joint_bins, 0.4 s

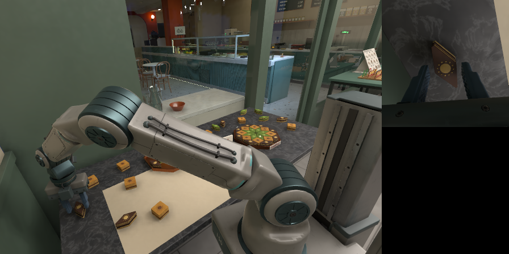R joints 19 55 -26 74 26 57 41, 585 -349 895, 0 0 -100, -100 0 0, 44. Torso joints 544. Base. Camera 330 231 1415, -27 -86 -44, -94 33 -6

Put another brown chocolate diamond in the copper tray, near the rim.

128 130 127 126 127 130 129 62 128 128 128 128
